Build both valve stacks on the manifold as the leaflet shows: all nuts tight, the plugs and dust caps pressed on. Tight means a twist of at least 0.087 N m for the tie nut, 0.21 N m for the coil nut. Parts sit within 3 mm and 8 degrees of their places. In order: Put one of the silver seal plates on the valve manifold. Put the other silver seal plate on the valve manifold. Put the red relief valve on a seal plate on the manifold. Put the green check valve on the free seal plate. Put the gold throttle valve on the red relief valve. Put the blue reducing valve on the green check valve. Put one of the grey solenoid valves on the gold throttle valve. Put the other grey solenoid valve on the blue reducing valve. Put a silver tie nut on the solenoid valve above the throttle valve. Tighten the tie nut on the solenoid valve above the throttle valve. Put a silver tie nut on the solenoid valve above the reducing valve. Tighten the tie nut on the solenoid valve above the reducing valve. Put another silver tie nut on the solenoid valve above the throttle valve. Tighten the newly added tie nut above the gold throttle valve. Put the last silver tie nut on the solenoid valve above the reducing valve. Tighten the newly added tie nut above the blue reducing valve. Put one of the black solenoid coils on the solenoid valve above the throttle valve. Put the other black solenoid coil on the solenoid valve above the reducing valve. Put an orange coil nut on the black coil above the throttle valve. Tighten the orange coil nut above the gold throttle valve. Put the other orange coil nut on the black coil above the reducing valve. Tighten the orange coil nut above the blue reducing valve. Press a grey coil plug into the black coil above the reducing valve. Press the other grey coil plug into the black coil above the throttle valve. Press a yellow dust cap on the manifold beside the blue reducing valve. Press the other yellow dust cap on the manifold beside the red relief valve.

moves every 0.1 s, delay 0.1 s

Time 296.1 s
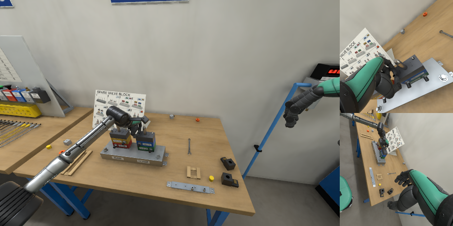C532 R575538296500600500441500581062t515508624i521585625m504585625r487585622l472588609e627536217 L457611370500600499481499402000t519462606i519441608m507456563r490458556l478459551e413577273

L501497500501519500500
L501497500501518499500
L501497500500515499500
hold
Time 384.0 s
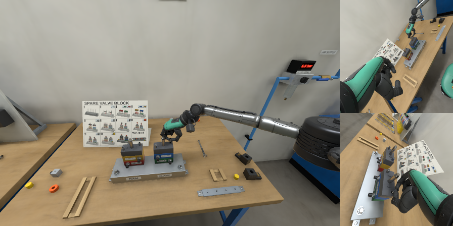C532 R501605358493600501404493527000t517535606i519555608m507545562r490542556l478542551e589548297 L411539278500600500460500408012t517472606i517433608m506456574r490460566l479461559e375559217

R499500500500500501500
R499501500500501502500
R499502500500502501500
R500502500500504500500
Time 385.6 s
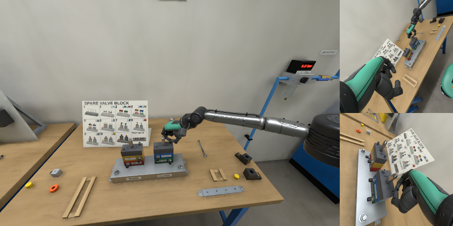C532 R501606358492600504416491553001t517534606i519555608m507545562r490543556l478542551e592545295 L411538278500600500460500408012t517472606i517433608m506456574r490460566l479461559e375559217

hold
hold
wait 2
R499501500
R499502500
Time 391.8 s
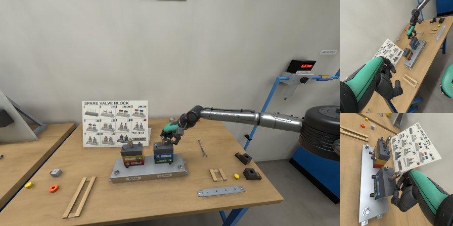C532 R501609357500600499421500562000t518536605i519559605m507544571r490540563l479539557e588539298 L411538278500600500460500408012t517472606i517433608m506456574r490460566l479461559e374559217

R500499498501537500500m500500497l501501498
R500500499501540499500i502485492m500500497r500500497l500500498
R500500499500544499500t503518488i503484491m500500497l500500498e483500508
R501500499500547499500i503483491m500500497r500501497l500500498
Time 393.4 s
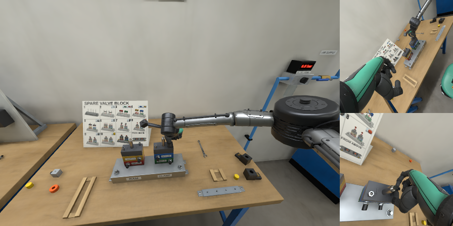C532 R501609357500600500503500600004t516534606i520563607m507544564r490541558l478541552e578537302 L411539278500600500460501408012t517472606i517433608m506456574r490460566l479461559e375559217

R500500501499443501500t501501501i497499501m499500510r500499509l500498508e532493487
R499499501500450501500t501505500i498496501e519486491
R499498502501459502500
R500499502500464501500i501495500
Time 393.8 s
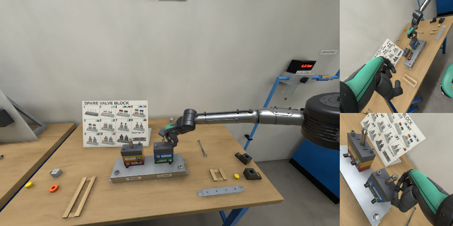C532 R501608357501600500437501577002t517535607i518562608m506543573r490540566l478539560e587534298 L411538278500600500460500408012t517472606i517433608m506456574r490460566l479461559e375559217

R500499502500464501500i501495500
R499499502500464501500t500496499i500499499
R499499502500465502500t501503496i501495496m500500499r500501498l501500499e497535501
R499500501500478502500t501511492i502489492m501500497r500500497l501500497e499532499
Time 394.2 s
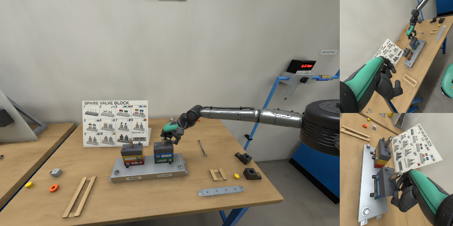C532 R501608358500600500407500537002t518534606i519558607m506543573r490540566l478539560e587542298 L411538278500600500460501408012t517472606i517433608m506456574r490460566l479461559e374559217

R500501500500496501500t502519489i503484489
R501500500500516500500t502516491i503486491m500500497r500500497l501500497
R501500499500530500500t501516492i503485493m500500497r500500497l501501497
R501500498500536500500t501511494i502489495m500500497r500500497
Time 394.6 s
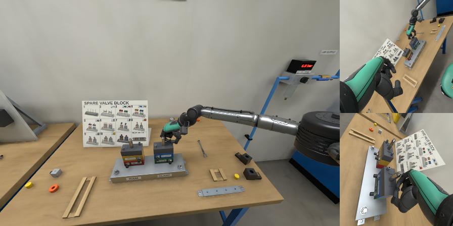C532 R501608358500600500414500551000t519536605i519557606m506543569r491540562l479539556e589543297 L411538278500600500460500408012t517472606i517433608m506456574r490460566l479461559e375559217

R501501498500537499500t500513493i502487493m500500497r500500497l500500498
R501501497499537499500t501513492i502486492m500500497r500500497l500500498
R500501498500541500500t502515492i499485491m500500497l500500498e490495505
R501501498500545499500t503514492m500500497r499501498l500501498
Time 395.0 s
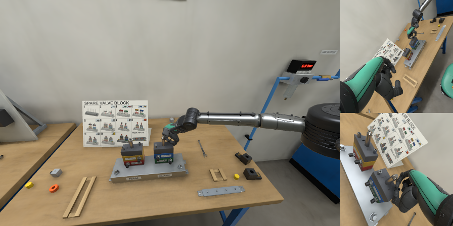C532 R501608357499600500453500588000t517536605i518557608m507543566r491540559l479540553e587539298 L411538278500600500460500408012t517472606i517433608m506456574r490460566l479461559e375559217

R502501498500546499500t502513493i503485491m500501498
R502501498500546499500t502511494i503487492m500501498r499501498l500501499e471503511
R502501497500547499500t501510495i502488493r500501499l500501499
R502501497500547499500t501508496i502489493m500501499
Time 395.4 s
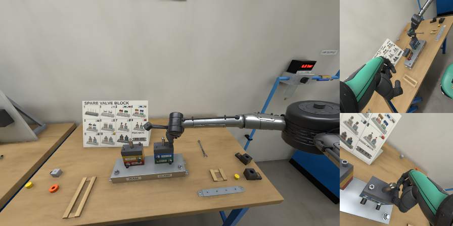C532 R501609357499600500517500599000t518537606i518557608m507544563r490541557l478541552e576541302 L411539278500600500460500408012t517472606i517433608m506456574r490460566l479461559e375559217

R501501497500547499500r500502499l500501499e459507509
R500501497500544499500t500506497i502492495r500501499
R500500496500527499500t500502499i501497499
R501500497500505499500t500499500i500501500m500499500r500499501l500499501
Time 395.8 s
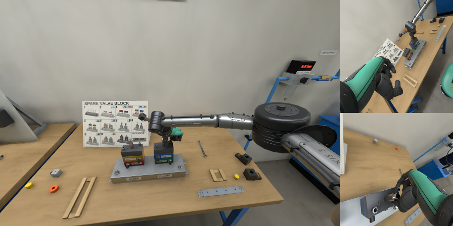C532 R501609357499600501567500574000t518537606i519558608m506545563r490542556l478542551e562544305 L411539278500600500460500408012t517472606i517433608m506456574r490460566l479461559e375559216

R501501498499478499500i499501500r500499501
R501501499499457500500t500498500i499502500e538490494
R501500499499445500500t500497501i500502500
R501500500500442501500t500494501i499505500m500500502r500500501
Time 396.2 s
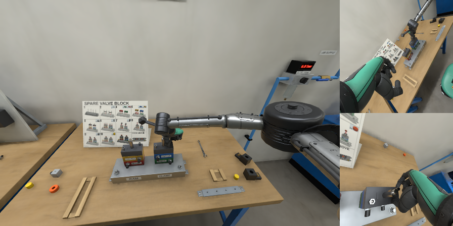C532 R501609357500600500523500597003t519535606i518561609m506544563r490541557l478541552e574541303 L411539278500600500460500408012t517472606i517433608m506456574r490460566l479461559e375559217

R500500501500443501500t499494500i499507499m500499506r500498503l501499504e542495485
R500500500500445501500t499500500i500498499m500499511r500499509l501498508
R500499500500450501500t499505500i501495500e520490491
R500499501500457501500t500505500i501495500
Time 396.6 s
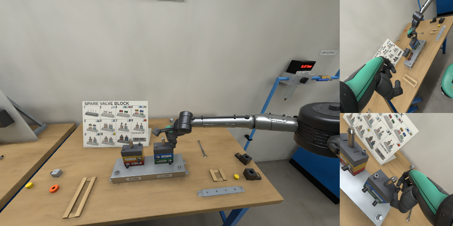C532 R501609357501600500448501586005t518532607i518562608m507543572r490540565l479539559e587539298 L411539278500600500460500408012t517472606i517433608m506456574r490460566l479461559e375560217

R500499503500462501500t500504500i500498500
R500499502500463502500i500501500
R499499502500463502500t500501500
R499499502500465501500t500500498i501496498l500500499e493526502
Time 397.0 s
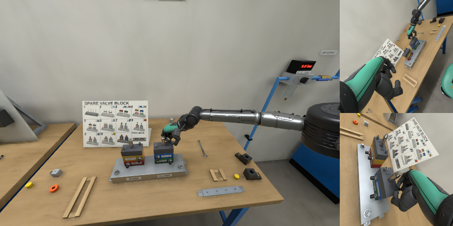C532 R501609357500600500412500547002t518535607i518561608m507543574r490540566l479539560e588541298 L411539278500600500460500408012t517472606i517433608m506456574r490460566l479461559e375559217

R498499501500477501500t501507494i502489494m500500498r500500498l500500498
Rt501515490i503483490m500500497r500500497l501500497
Rt502517490i503484490m500500497
Rt502518490i503483490m500500497r500500497l501501497
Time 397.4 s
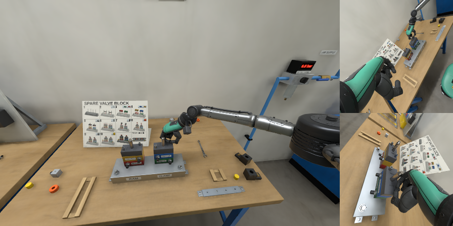C532 R501609358499600500404499528000t518535605i519557607m507543571r490540563l479539557e586547298 L411539278500600500460500408012t517472606i517433608m506456574r490460566l479461559e375559217

Rt502519489m500500497r500500497
R500499500499503500500t502518489m500500497l500500498
R501499500499508499500t502516490i503485490m500500497r500500497l500500498
R502499500500521499500t501514492i502487492m500500497l500500498
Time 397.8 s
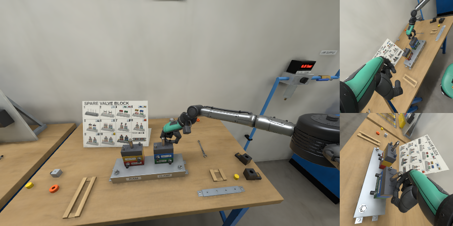C532 R501609358500600499406500533000t518536606i519556607m507543567r490540560l479539554e587546298 L411539278500600500460500408012t517472606i517433608m506456574r490460566l479461559e375559217

R502499499500532499500t501512493i502488493m500500497r500501497l500501498
R502499498500537500500t500511493i502489493m500500497l500501498
R502500498500539500500t500510494i501490494m500501498e501492500
R501500497500541499500t500508495i500491494r499501498l500501499
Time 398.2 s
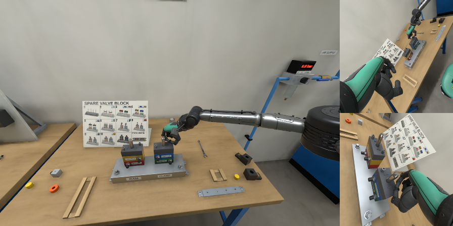C532 R502608358500600500433500574000t518536606i521557608m507544564r490541558l479541552e589540297 L411539278500600500460500408012t517472606i517433608m506456574r490460566l479461559e375559217

R501500497500544499500i500491495m500501499l500501499
R501499497500546499500t501507496m500501499r500501499
R501499498501546499500r500502499e474501511
R501499498500546499500
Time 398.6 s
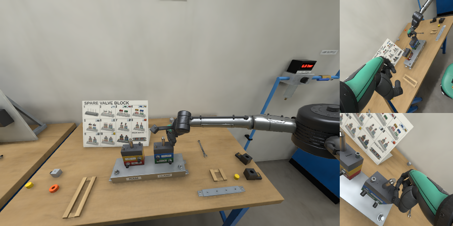C532 R502608357499600500491500600000t518536606i519557608m507545563r490542556l478542551e582541300 L411538278500600500460500408012t517472606i517433608m506456574r490460566l479461559e375559216

R501499497500547499500
R501499497500547499500e461506510
R500499497500546499500t500506496i501491494
R500499497500538499500t500504498i500495497
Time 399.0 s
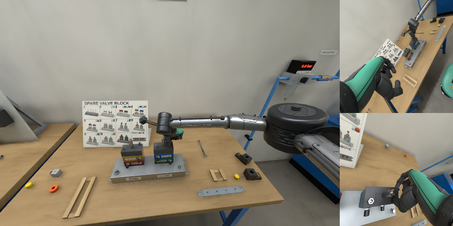C532 R502609357499600500554500584000t519536606i519557608m507545563r490543556l478542551e567544304 L411539278500600500460500408012t517472606i517433608m506456574r490460566l479461559e375559216

Rt500501500i500499500
R500499498499495499500t500499500i500501500
R501499499499468500500t500498500i500502500e527491497
R502500500499450500500t500497500i500502499
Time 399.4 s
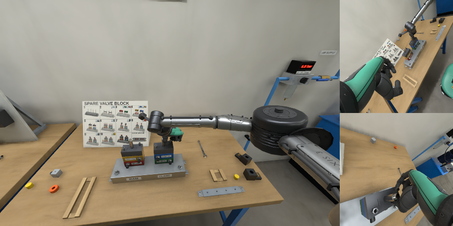C532 R502609357500600500552500585002t519535606i519559608m507545563r490543556l478542551e567544304 L411539278500600500460500408012t517472606i517433608m506456574r490460566l479461559e375559217

R501500500500443500500t500497501i500502500
R500500500500443501500t500494500i500507499m500499503r500498502l500499501e543494486
R500500500499444501500t499495500i499506500m500499506r500499504l500499503
R500500501499446501500t499505500i500495500m500499511r500498510l501498508e527492488
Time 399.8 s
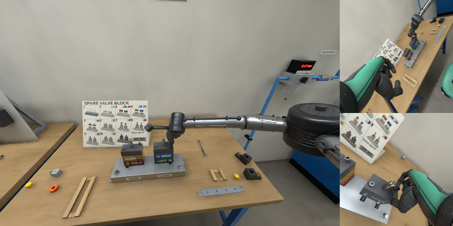C532 R502609357501600499475501597010t519529606i519565608m507544565r490541558l478541552e584541299 L411539278500600500460501408012t517472606i517433608m506456574r490460566l479461559e374559217

R500500502500453501500t499505500i499495500
R500499502500459502500i500495500
R500499502500461502500t500502500i500500499l500500502
R500499502500462501500t500501500
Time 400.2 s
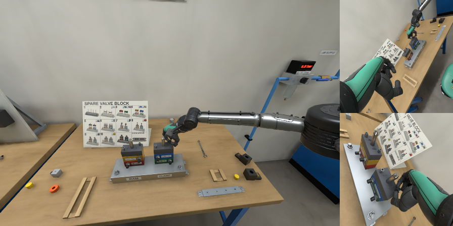C532 R501609357501600499423501563002t518535607i518560608m507544574r490540566l479539559e589541297 L411539278500600500460500408012t517472606i517433608m506456574r490460566l479461559e375560217

R499499502500462501500t500501500
R498499501500473501500t500501497i501495498r500500499l500500499e493522502
R499500500500491502500t501509493i502488494m500500497r500500497l500500497
R501500500500512500500t502517489i503483490l501500497
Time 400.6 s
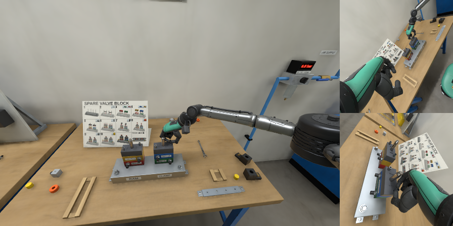C532 R501609358500600500405500532000t518535605i519557606m507544573r490540565l478539558e587547298 L411539278500600500460500408012t517472606i517433608m506456574r490460566l479461559e375559217

R502499500500528500500i503484490m500500497r500500497
R502499499500537500500t502518490i504483490m500500497r500500497l501501498
R502500498500539500500m500500497l501500498
R501500498500539499500t502517490m500500497r500500497l500500498e495489503
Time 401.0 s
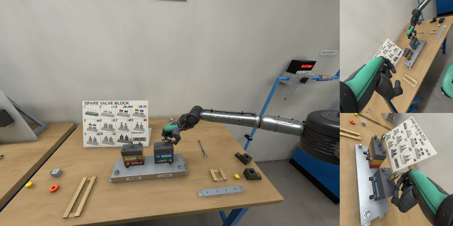C532 R502608358500600500429500571000t518536606i518557607m507544569r490540561l479540555e590543297 L411539278500600500460500408012t517472606i517433608m506456574r490460566l479461559e375559217

R501501498500541499500t501515490i503484490m500500497r500500497l500500498
R501501498500545500500t501513491i503485491m500500497l500500498
R501501498500547500500t501512492i503487492m500500497r500501497l500501498e477503510
R501501497500546499500t500511493m500500497l500501498
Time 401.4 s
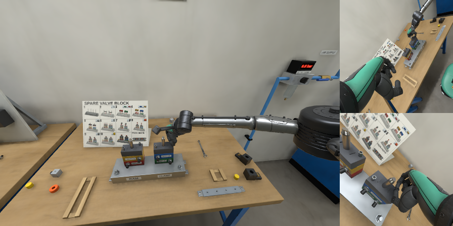C532 R502609357499600500484500599000t519536606i519557607m507544565r490540558l479540553e584542300 L411539278500600500460500408012t517472606i517433608m506456574r490460566l479461559e375559217

R501500497500546498500t500510494i502488493
R501500497500547499500m500501498r499501499l500501499e460505512
R500500497500547499500i502489493
R499500498500544499500t500508496i498491495r500501499
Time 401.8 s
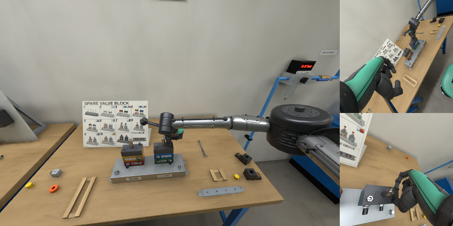C532 R502608357499600501549500587000t518536606i523556607m507545563r490542557l478541551e569544304 L411539278500600500460500408012t517472606i517433608m506456574r490460566l479461559e375559217

R499500498499527499500t501503499i498496498r501500500
R500500498499505499500t501500500i499500500m500499501l500499500
R501500498499477500500t501499500i502501500e519493498
R501500500499456500500t500498500i500502500
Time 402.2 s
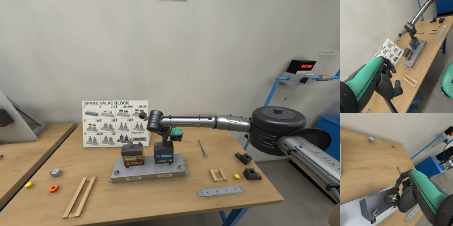C532 R502609357500600500558500582000t518536606i521558608m507544563r491542557l478541551e566545304 L411539278500600500460500408012t517472606i517433608m506456574r490460566l479461559e375559217

R501500500499445500500t500497500i501502499e546490490
R501501500499443501500t500494500i500506499m500500501r500499501l501500501
R500500501500443501500t499494500i499507500m500499505r499500503l501498502e541495485
R500500501500444501500t499500501i496501501m499500511r499499509l501499508
